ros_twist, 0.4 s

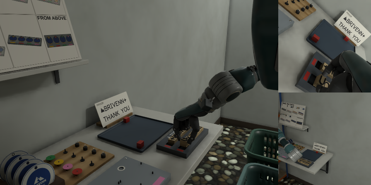R 300 -264 45, 4 -2 -100, 100 -7 4, 9, tips 16 30 124, 15 64 125, 7 45 63, -10 43 56, -22 42 51. Base. Camera 87 390 412, 49 -83 -29, -87 -50 -3

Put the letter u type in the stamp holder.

twist: {linear: {x: -0.002, y: -0.001, z: -0.008}, angular: {x: 0.00, y: 0.00, z: 0.02}}
gripper: {position: 0.000}
thumb: {thumb_x: 0.000, thumb_y: 0.000, thumb_z: 0.000}
index: {index_x: 0.002, index_y: -0.003, index_z: -0.001}
middle: {middle_x: 0.000, middle_y: 0.000, middle_z: 0.000}
ring: {ring_x: 0.000, ring_y: 0.000, ring_z: 0.000}
little: {little_x: 0.000, little_y: 0.000, little_z: 0.000}
cmd_vel: {linear: {x: 0.000, y: 0.000}, angular: {z: 0.000}}
